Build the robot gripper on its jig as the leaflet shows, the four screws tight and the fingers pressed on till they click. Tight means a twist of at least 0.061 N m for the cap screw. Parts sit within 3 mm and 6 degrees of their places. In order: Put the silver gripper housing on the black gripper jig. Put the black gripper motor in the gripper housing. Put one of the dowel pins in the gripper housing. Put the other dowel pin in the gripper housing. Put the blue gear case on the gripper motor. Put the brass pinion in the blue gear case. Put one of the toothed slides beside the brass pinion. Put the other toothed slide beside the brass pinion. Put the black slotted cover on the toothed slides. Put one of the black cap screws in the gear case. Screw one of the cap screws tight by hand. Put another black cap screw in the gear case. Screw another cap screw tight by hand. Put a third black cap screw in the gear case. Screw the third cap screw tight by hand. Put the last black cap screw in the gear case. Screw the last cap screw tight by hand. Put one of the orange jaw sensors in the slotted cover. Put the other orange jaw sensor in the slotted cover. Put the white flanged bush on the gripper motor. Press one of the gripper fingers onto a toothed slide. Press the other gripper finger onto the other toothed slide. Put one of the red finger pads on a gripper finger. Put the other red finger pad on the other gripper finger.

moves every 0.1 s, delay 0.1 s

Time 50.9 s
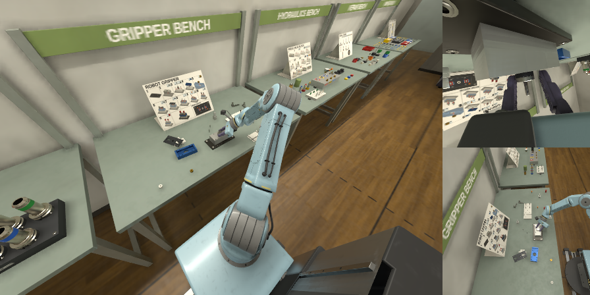C547 R499649427421561509489499401035e552561364

R511490499
R511482499501499497500
R505476500503497494487
R494475505506493488500
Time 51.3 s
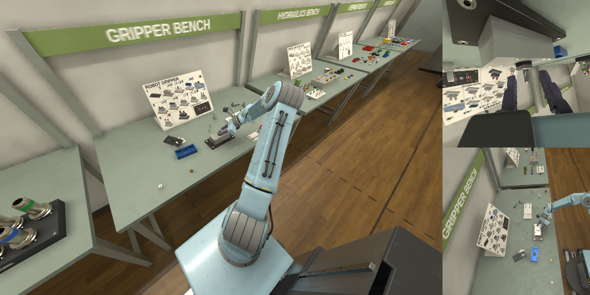C547 R503643427423563509490501401035e552558362

R485478513508489481500
R473486520510484474500
R467495525511480470500
R465507527509477468500
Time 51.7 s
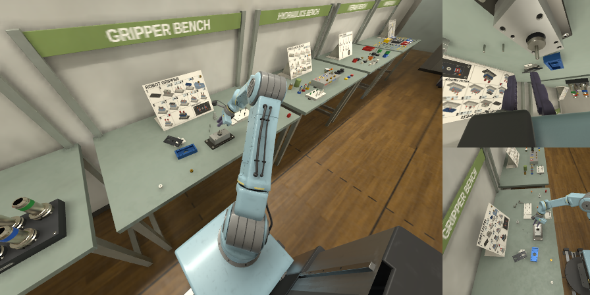C547 R495635434445583505512514402022e536550361

R467518527507474466500
R475531521504476469500
R483541514502478473500
R492538507500485482500
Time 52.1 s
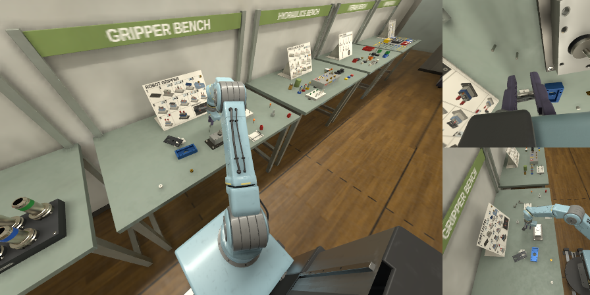C547 R483645443487599500552507415022e509559369

R497528502500493491500
R501515500500497496500
hold
hold
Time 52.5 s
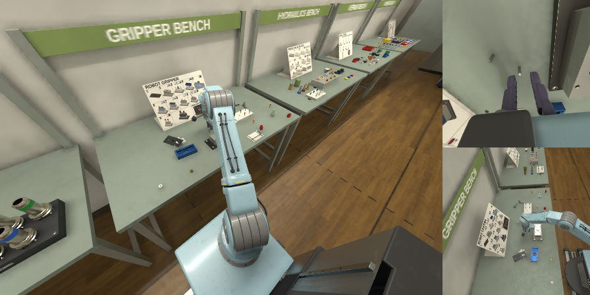C547 R482655444500600499562499421022e500568373

hold
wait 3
R499505499
R498510498
R498512498
